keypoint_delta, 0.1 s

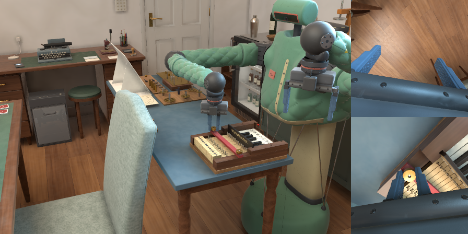R 155 659 1416, 0 100 0, 98 0 -21, 23. L 369 391 934, 0 100 0, 87 0 -49, 110. Camera 1557, -1 39 92, 100 2 0

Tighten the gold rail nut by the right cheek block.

R500499500526501504473501497 L500500500
